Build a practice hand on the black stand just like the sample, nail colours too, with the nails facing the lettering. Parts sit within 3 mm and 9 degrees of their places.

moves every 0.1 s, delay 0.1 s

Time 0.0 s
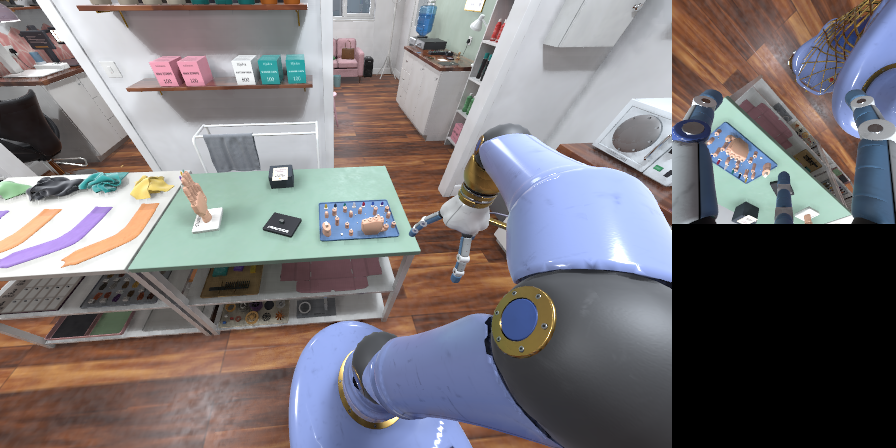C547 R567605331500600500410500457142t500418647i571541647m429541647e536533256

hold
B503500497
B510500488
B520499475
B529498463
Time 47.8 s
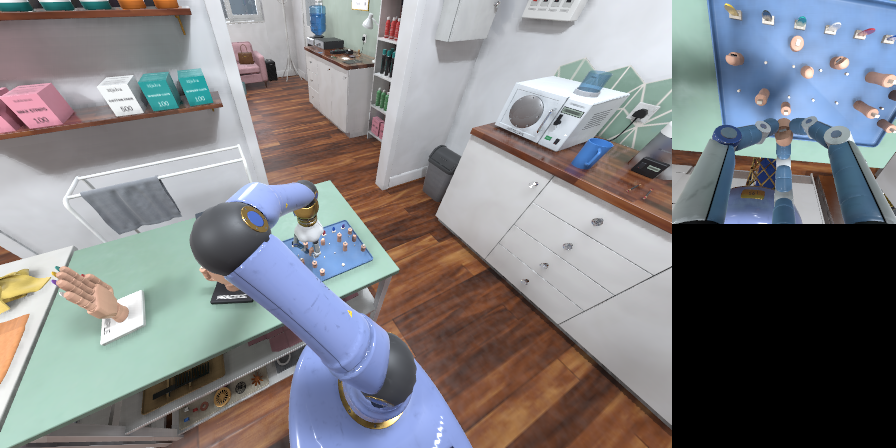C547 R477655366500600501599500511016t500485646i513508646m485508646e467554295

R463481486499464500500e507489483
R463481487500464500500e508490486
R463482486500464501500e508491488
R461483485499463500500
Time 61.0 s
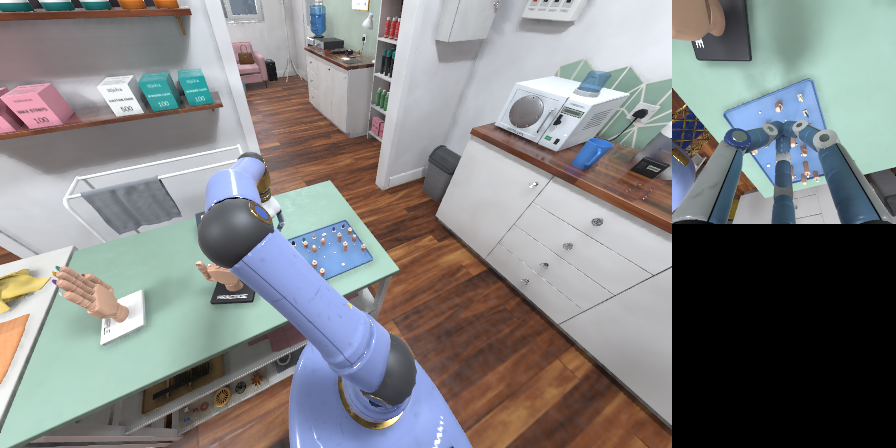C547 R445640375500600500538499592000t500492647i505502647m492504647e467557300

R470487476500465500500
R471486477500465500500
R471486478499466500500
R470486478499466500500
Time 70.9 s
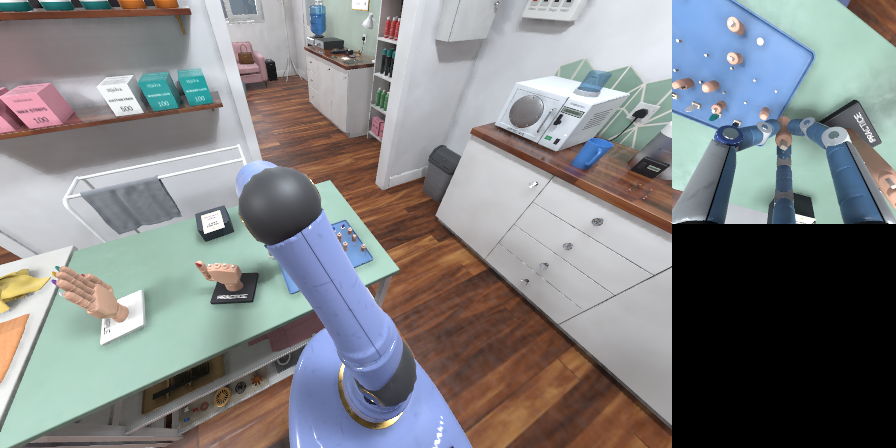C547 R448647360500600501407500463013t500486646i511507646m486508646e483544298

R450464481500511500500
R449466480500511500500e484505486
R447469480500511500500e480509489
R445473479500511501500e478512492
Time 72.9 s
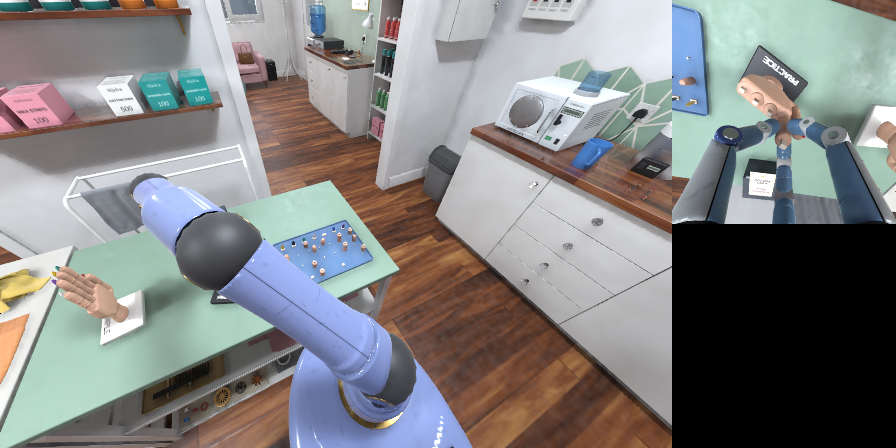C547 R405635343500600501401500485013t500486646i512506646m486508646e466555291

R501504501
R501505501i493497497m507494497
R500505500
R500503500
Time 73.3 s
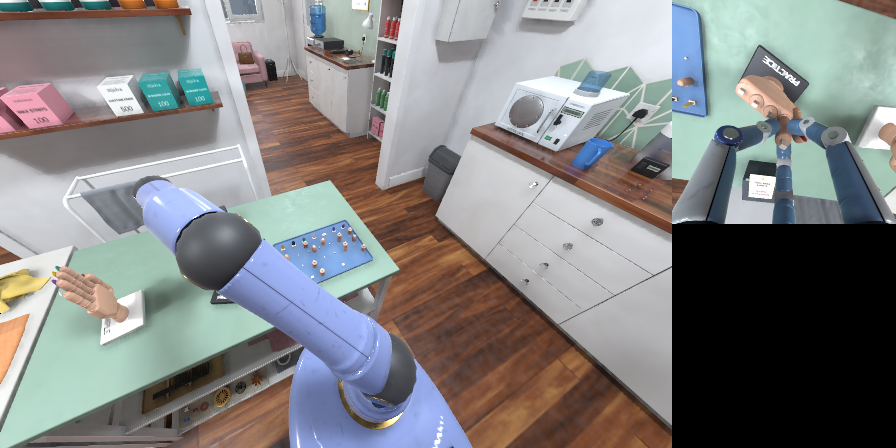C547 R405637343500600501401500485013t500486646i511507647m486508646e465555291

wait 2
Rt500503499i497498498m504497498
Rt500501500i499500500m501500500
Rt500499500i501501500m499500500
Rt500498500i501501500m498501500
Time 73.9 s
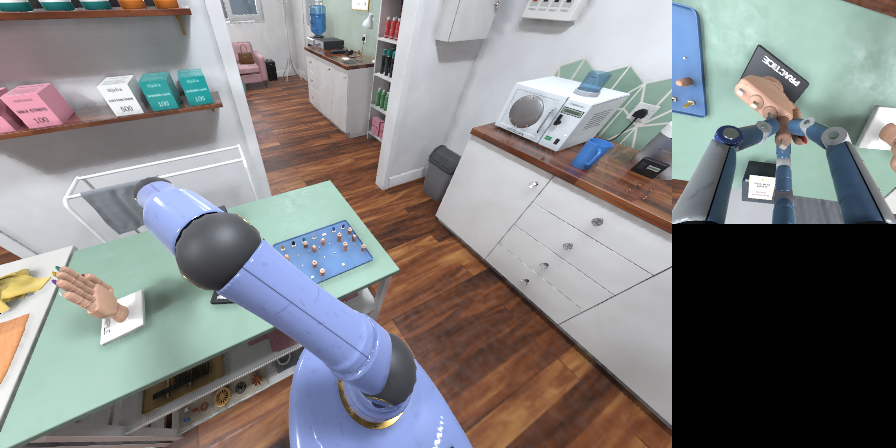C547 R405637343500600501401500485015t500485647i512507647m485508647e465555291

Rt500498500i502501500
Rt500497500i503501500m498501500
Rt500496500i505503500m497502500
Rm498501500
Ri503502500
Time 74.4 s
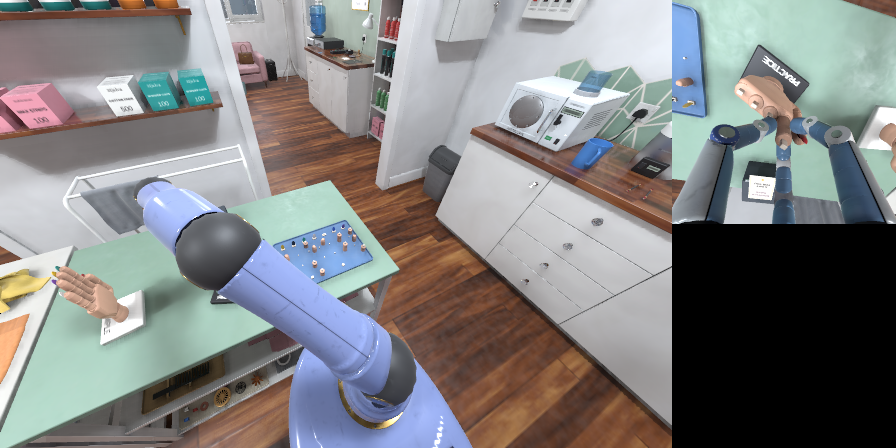C547 R405637343500600501401500485023t500480647i516510647m482510647e465555291

Rt500499500
R500497500i501500500
R501491500
R501482500
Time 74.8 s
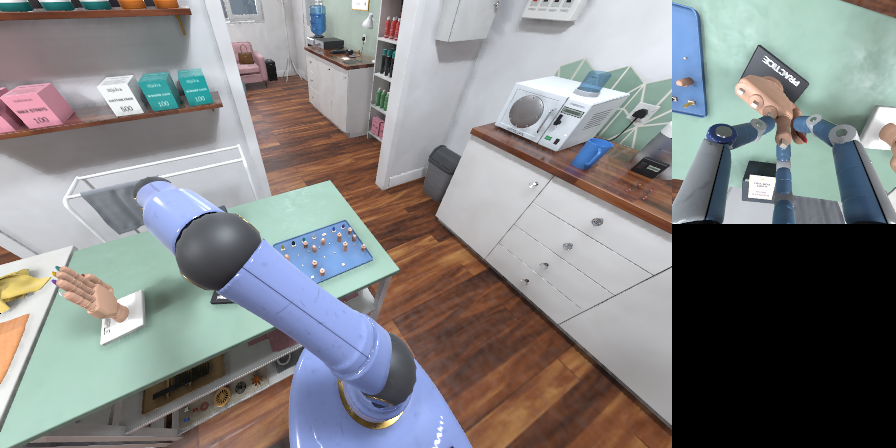C547 R405636343500600501401500485026t500479647i518511647m481510647e465555291

R502474501
R509473505
R521477512499499500500
R535483518499498500500t500497500i502501500m498502500
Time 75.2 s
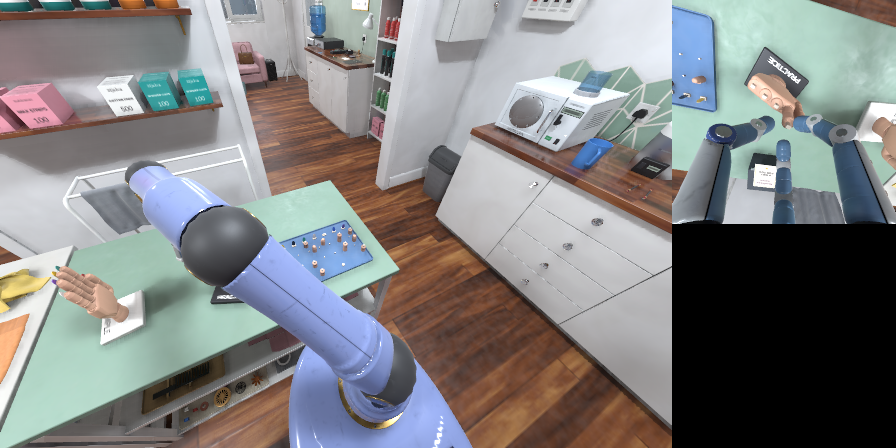C547 R409626345500600501401500485026t500479647i518511647m481510647e470551292

R546490523500498500500e522484502
R553497528500497499500i502501500e523485503
R557504531500495499500e523487508
R558510533500494499500e521490511
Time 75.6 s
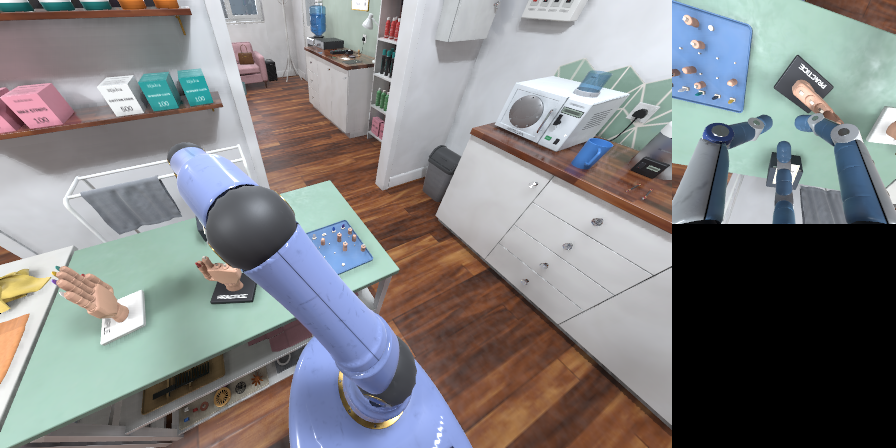C547 R430624356500600500402500480031t500476647i520512647m480512647e480545294

R557516532500494500500e518494512
R556520532500494500500
R555522532500494499500
R554522531500494499500
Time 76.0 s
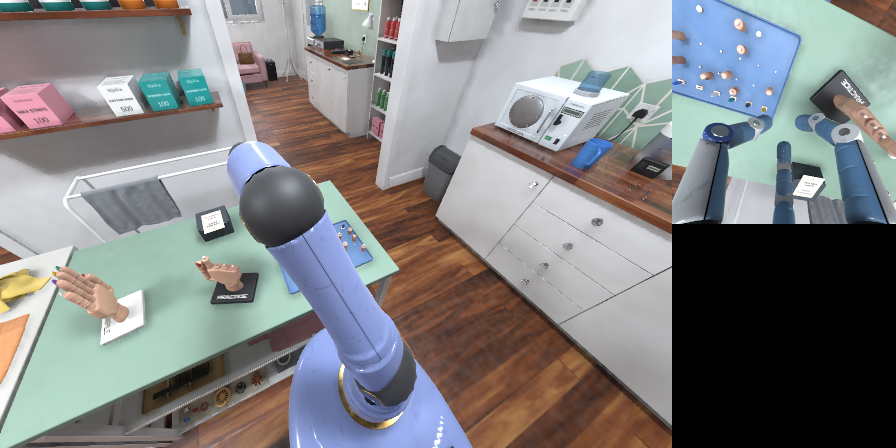C547 R453632370499600500404499471031t500476647i520512647m479512647e486544300

R554523530501494499500
R554525530501494500500
R554527530500494500500e508510525
R555527530500494500500e508512528
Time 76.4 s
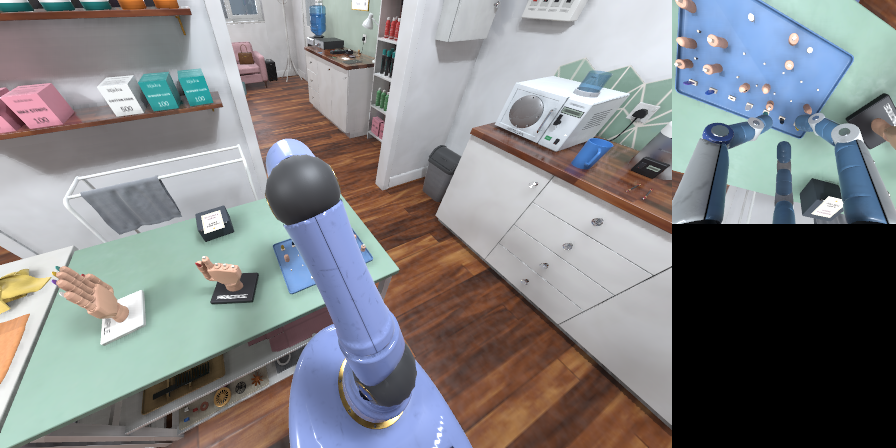C547 R473641381499600500407499464031t500476647i520512647m479512647e490545307

R554525531501494499500
R551524528501496499500
R544525525501497500500
R535525520
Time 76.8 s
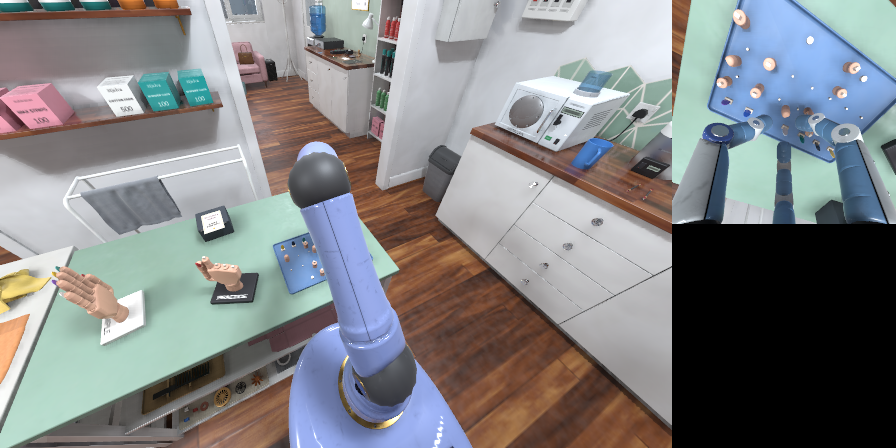C547 R495652393500600499410500457031t500476647i520512647m479512647e495551319

R526523513
R516520507500500499500
R507515503
R501510501
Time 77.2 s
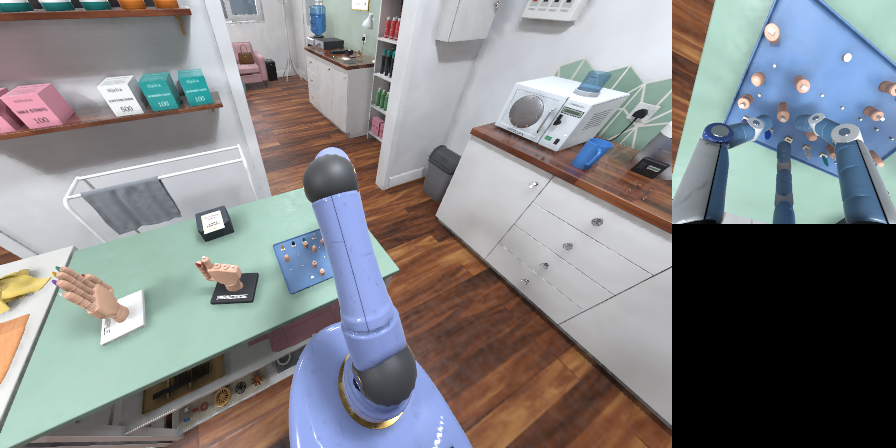C547 R504662398500600499410500456031t500476647i520512647m479512647e498557329

R500504500501500500500
hold
hold
R500504500
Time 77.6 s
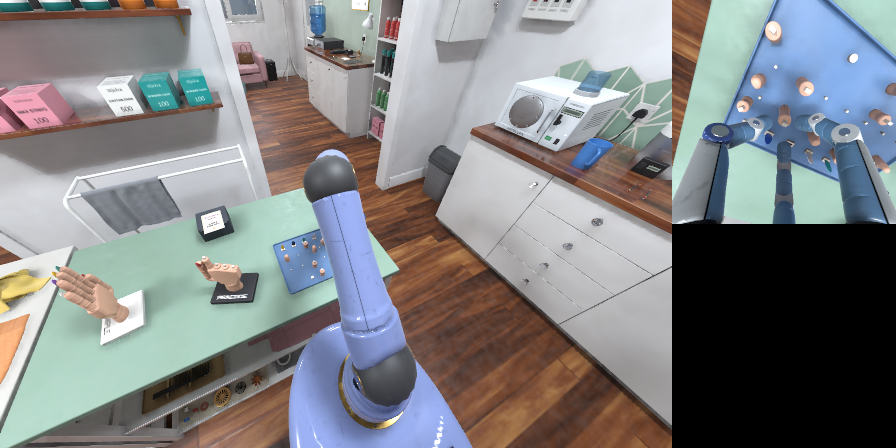C547 R504663398500600500410500456031t500476647i520512647m479512647e498557329

R500510500
R500517500
R500521500e495510507
R500518500
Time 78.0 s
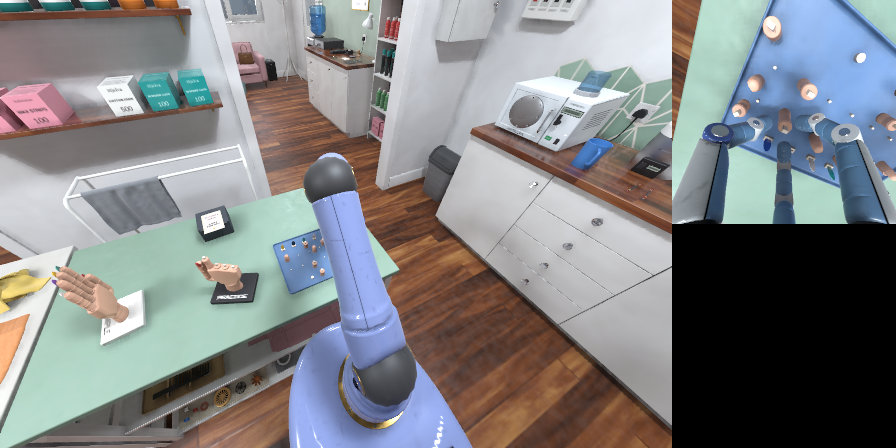C547 R504668398500600500410500456031t500476647i520512647m479512647e498559331

R499513499
R500506499
hold
hold
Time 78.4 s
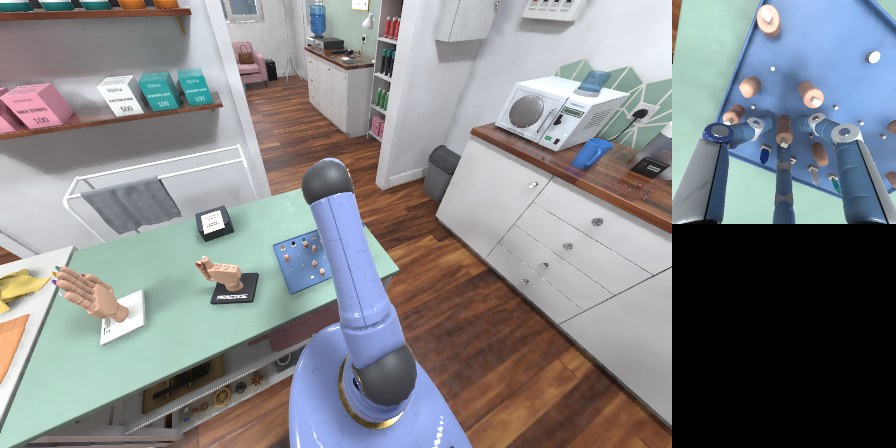C547 R504673398500600500410500456031t500476647i520512647m479512647e497562333

Rt500503500i497498500m503498500
Rt500506500i495497500m505497500
hold
Rt500506500i495497500m505497500
Rt500506500i495497500m505497500
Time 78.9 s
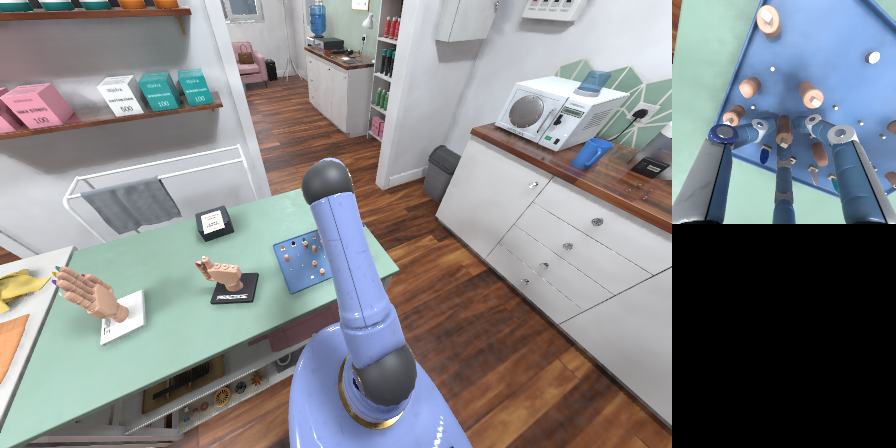C547 R504672398500600500410500456021t500482647i516509647m484509647e497562333

Rt500506500i495497500m505497500
Rt500501499i498499499m501499499
Rt500504498i494497497m505497497
Rt500507496i490494494m510495494
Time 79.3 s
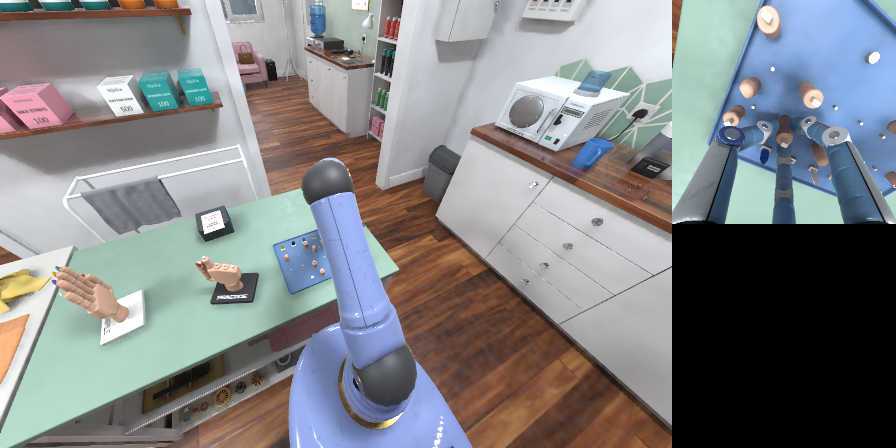C547 R504672398500600500410500456015t500485647i514508648m486508648e497562333

Rt500509495i488493493m512493493
R500499500
R500495500t500508496m511494494
R500489500
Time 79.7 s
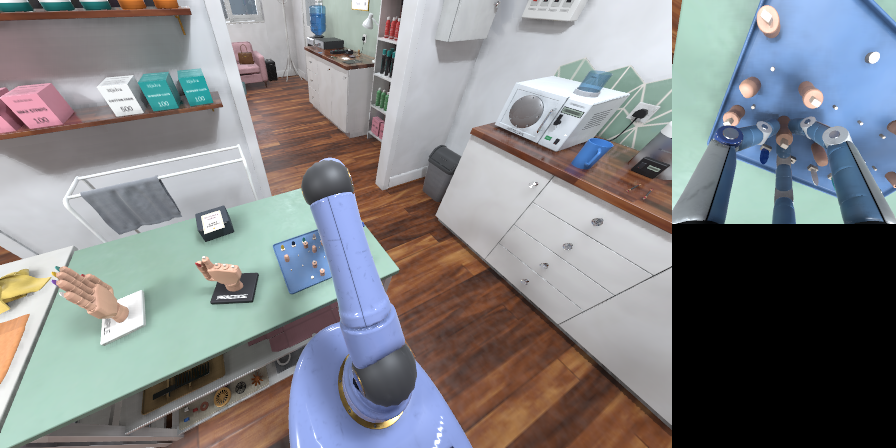C547 R504672398500600500410500456013t500486646i512507646m487507646e497561332

R499481500
R499476500
R500480500
R500486500
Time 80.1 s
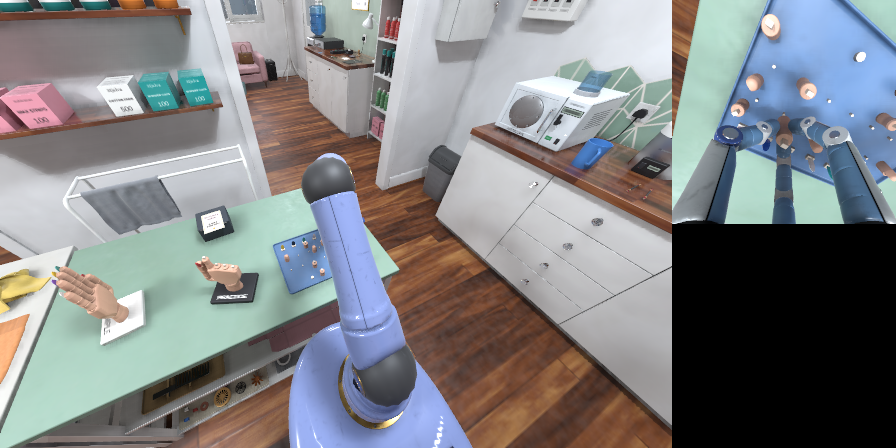C547 R504664398500600500410500456013t500486646i512507646m487507646e498558329

R500493500500500500500
hold
hold
hold
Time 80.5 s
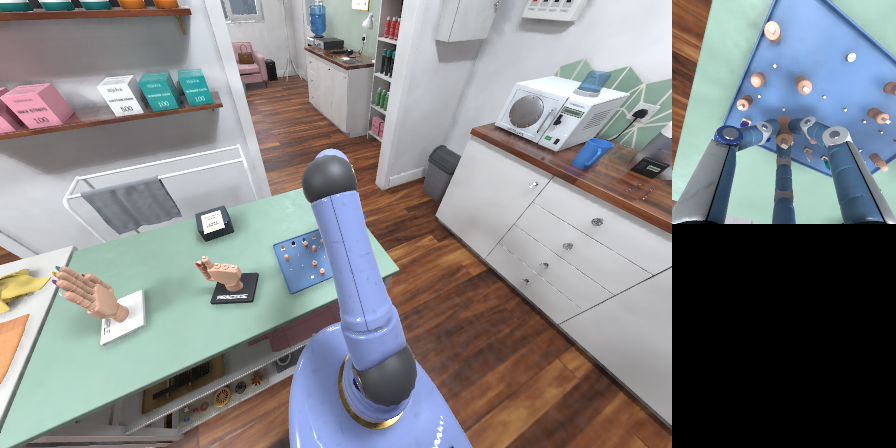C547 R504662398500600500410500456013t500486646i512507646m487507646e498557328

R495498497
R489494494
R479489489
R470484484500501500500
R459478477500503500500e484486473
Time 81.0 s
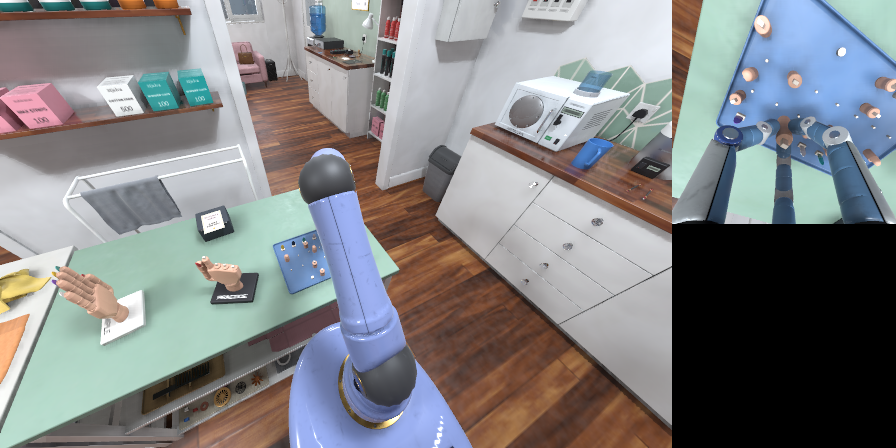C547 R499660396500600500410500456013t500486646i512507646m487507646e497555326

R452475471499505500500e482485468
R447473468499507500500
R446472469499509500500
R446472469499509500500
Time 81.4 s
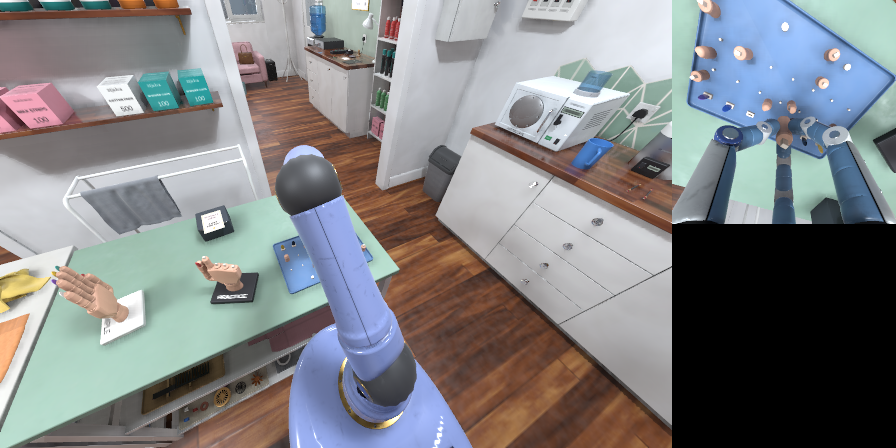C547 R481650385500600501408500462013t500486646i512507646m487507646e490548313

R446473469499509500500
R445474467499509501500
R444475465499510501500e488495475
R444475466499510500500e486499478
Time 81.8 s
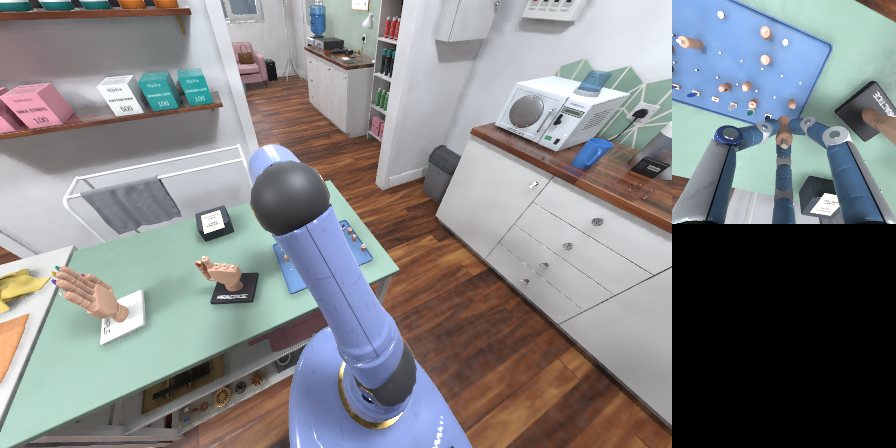C547 R458638371500600500403500475013t500486646i512507646m487507646e486544302

R443476468499509500500e485502482
R444479468499508501500e484504485
R445483466499508501500
R447488468500507501500
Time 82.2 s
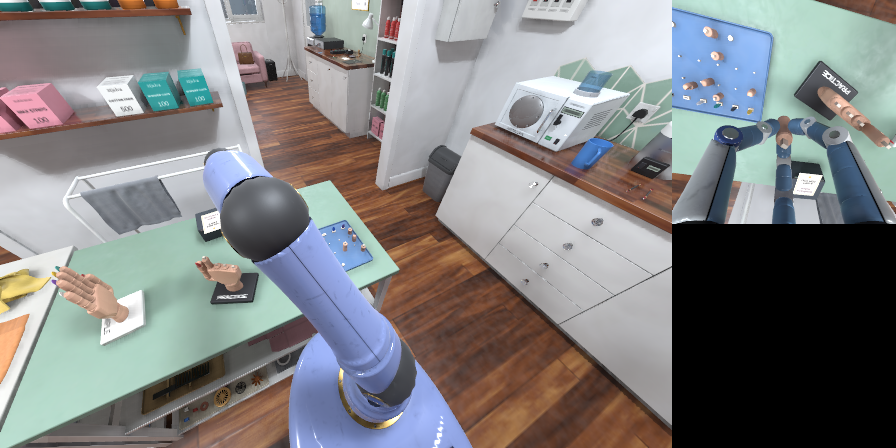C547 R431628355500600500401500489013t500486646i512507646m487507646e478545292

R452495472500505500500
R462503478
R471510484
R484514491
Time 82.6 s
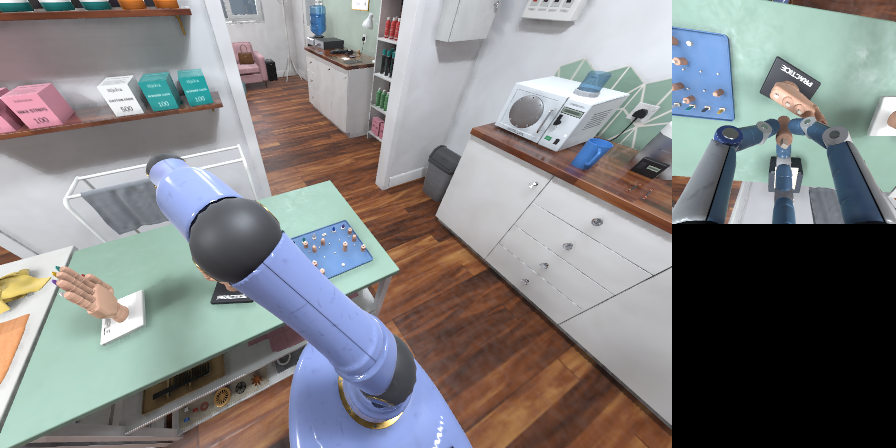C547 R415626345500600500400500495013t500486646i512507646m487507646e472549290

R494514496
R500511499
R501507500500500501500
hold
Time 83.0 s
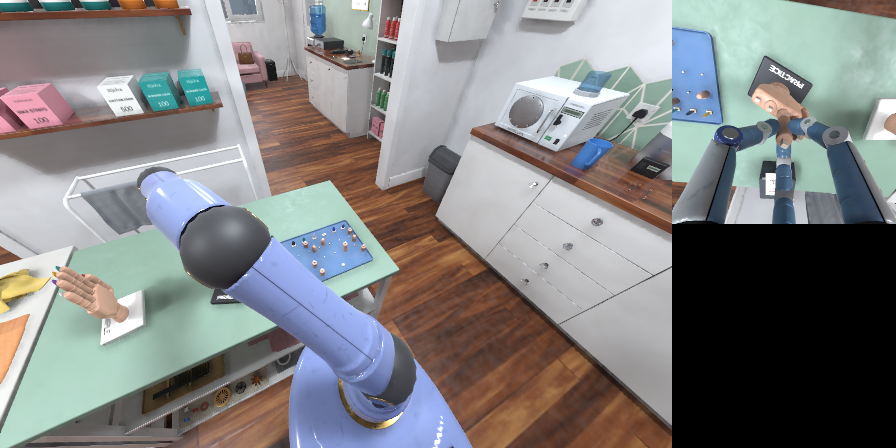C547 R410632343500600500400500495013t500486646i512507646m487507646e469551289

hold
hold
R500501502500498500500
R500503502500496500500
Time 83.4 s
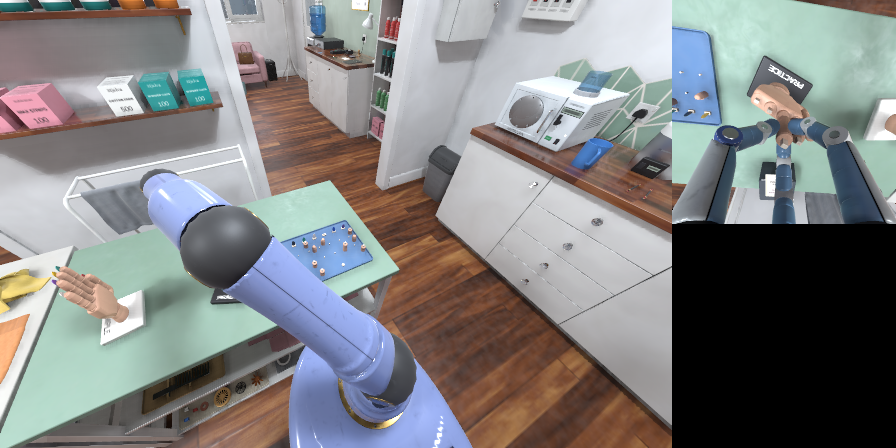C547 R410632343499600500400499495013t500486646i512507646m487507646e469551289

R500504502
R500504501500498500500
R500504501
R501504500
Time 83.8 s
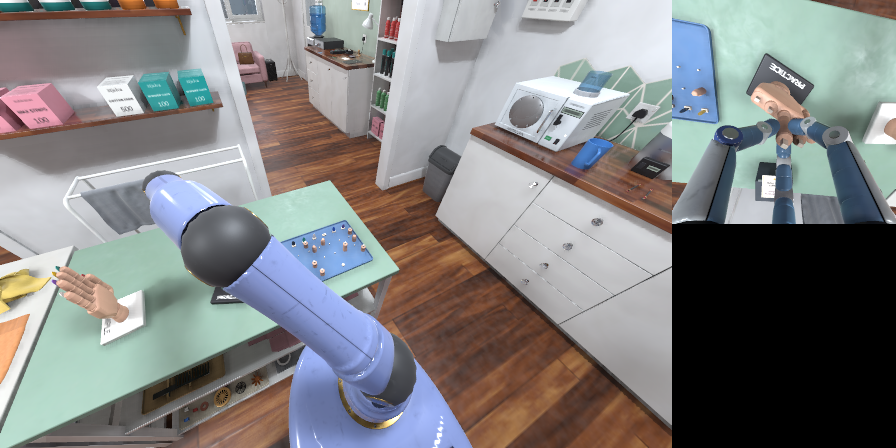C547 R410634344500600500400499491013t500486646i512507646m487507646e469552290

R501505500
R500505501
hold
hold
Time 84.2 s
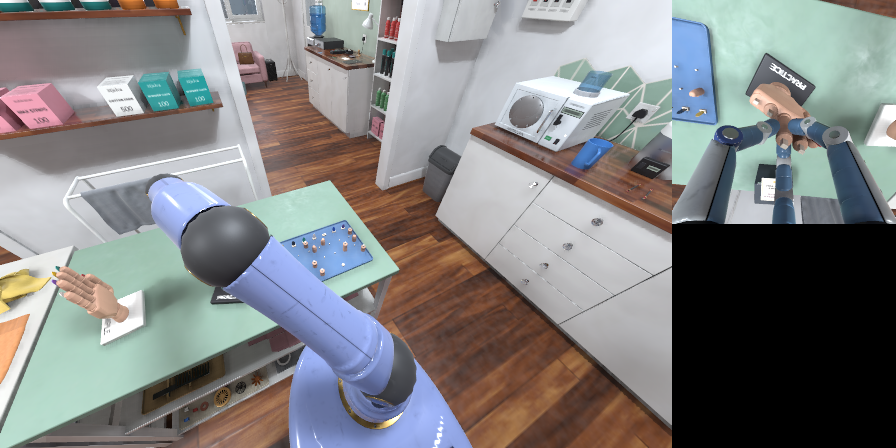C547 R410636344499600500400499491014t500485646i513507646m486508646e468552291

hold
Rt500504498i495497497m506497497
Rt500501500i499500500m501500500
Rt500499500i501500500m499500500
Rt500498500i501501500m499501500
Rt500498500i502501500m498501500
Rt500497500i502501500m498501500
Rt500497500i503502500m497501500
hold
Ri502501500
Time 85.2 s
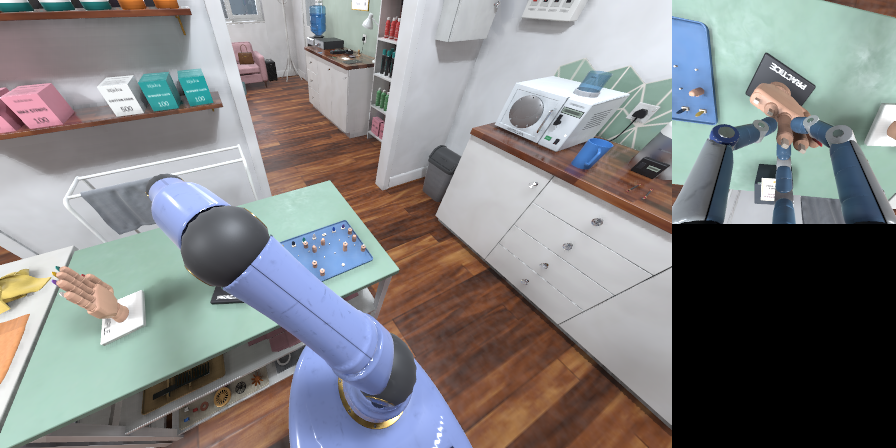C547 R410636344499600500400499491022t500481646i516509647m483509647e468552291

Rt500499500m499501500
R500497500t500499500i501501500
R501491500t500499500
R502482499t500499500e503497496
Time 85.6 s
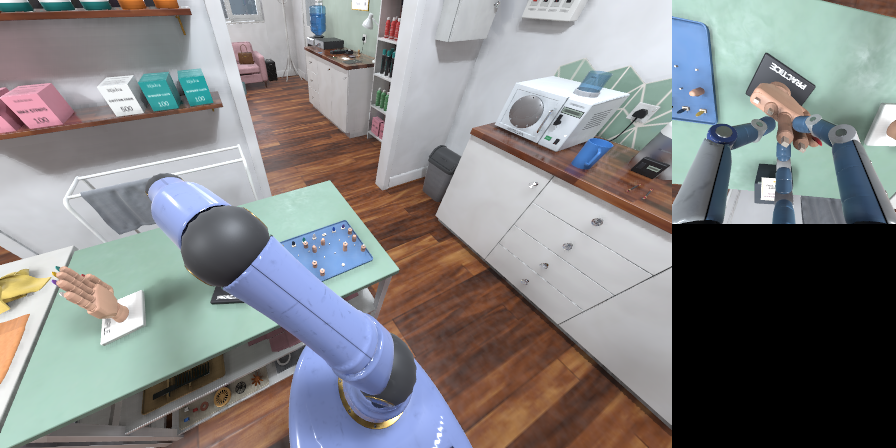C547 R410635344500600500400500491025t500480646i518510647m482510647e469552291

R503472499
R511472499
R526479501
R542490506500498500500t500497500i503501500m498502500
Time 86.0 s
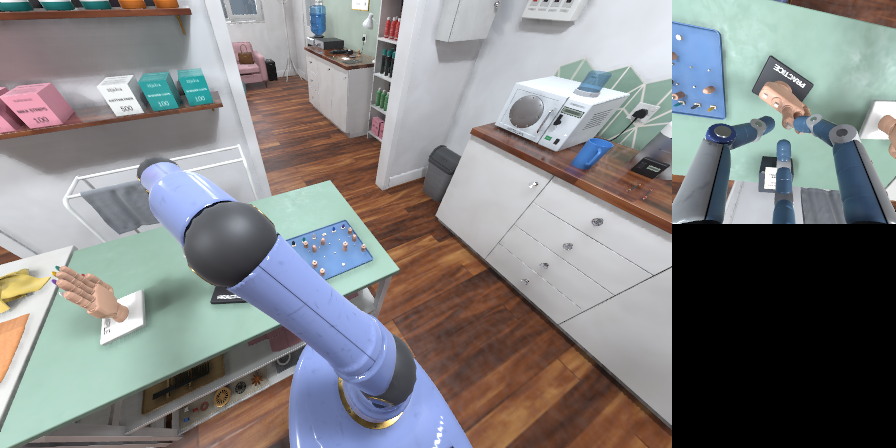C547 R414625344499600500400499491026t500479646i518511647m482510647e472549289

R555499513500496500500
R562508520500494499500i502501500m498501500
R564515525500493499500
R563520529500492499500e518493509
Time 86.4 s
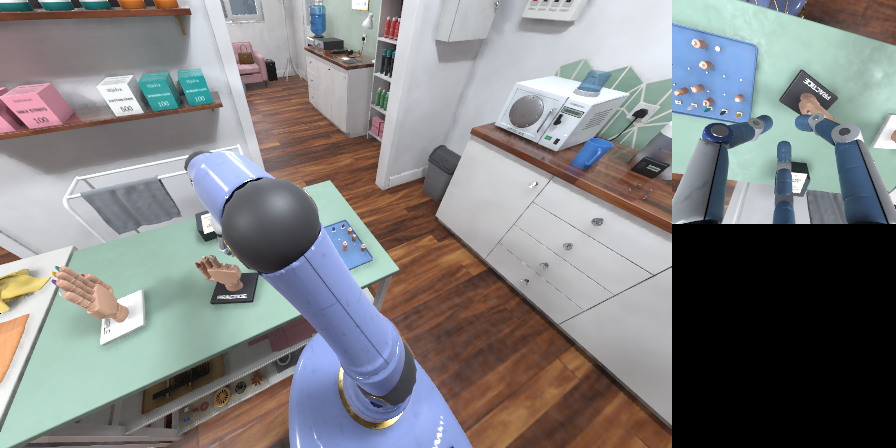C547 R436626350499600500401499484031t500476646i520512647m480512647e484541288

R561521531500491499500e512497512
R560522533500491499500e509500516
R560524533500491499500e508503520
R559525533500492499500e506506523
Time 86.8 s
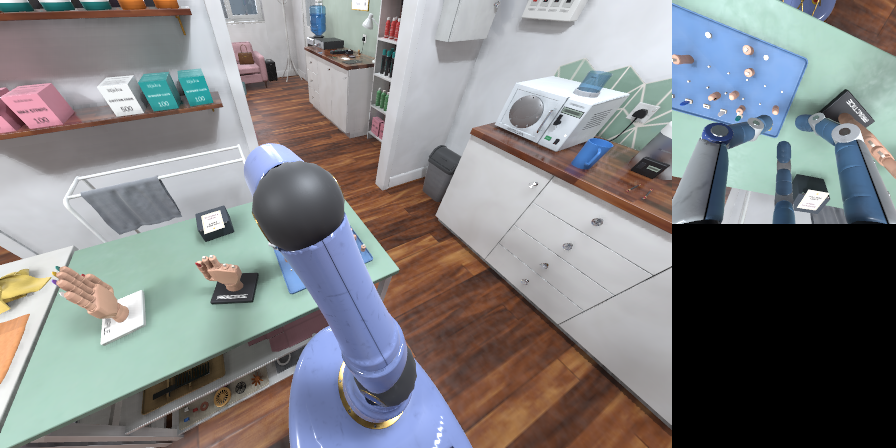C547 R465637365499600499404499470031t500476646i520512647m480512647e492540296

R558525532501491499500
R558526531501491499500
R560526530501492499500
R557525526501493500500
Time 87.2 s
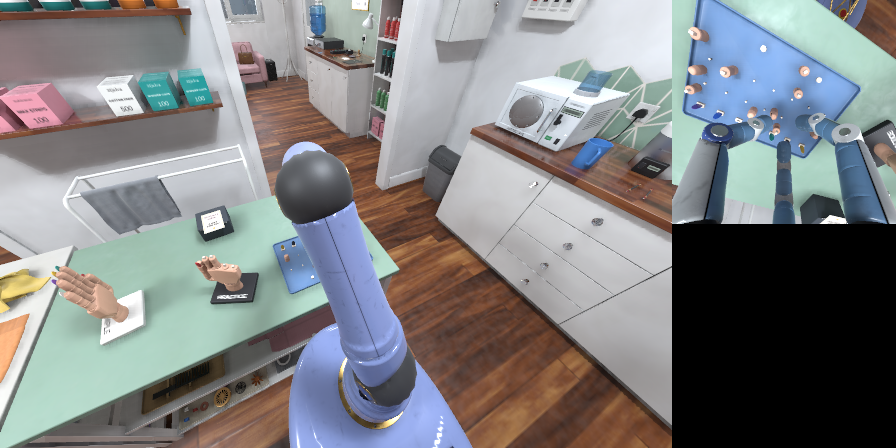C547 R490648378500600499409500459031t500476646i520512647m480512647e495543308

R552525522501495500500
R542524517501497499500e507513525
R532525512e504513521
R519522507e502510516
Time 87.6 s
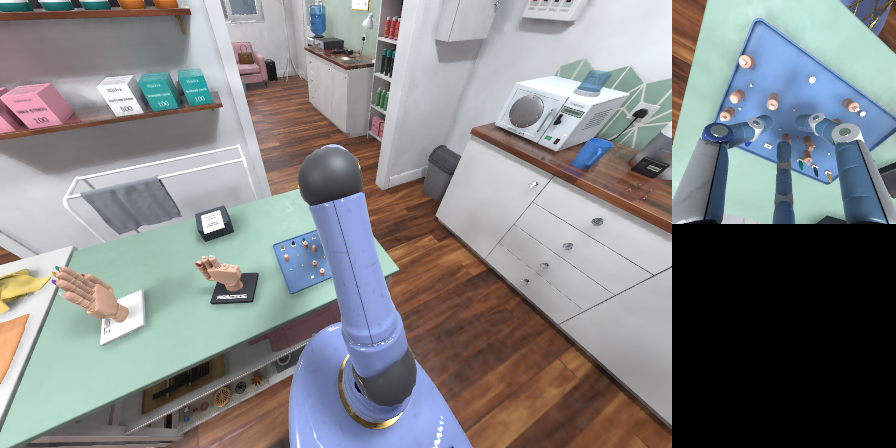C547 R506657385500600500411500454031t500476646i520512647m480512647e499547317

R508517503e500507510
R501510501
hold
hold
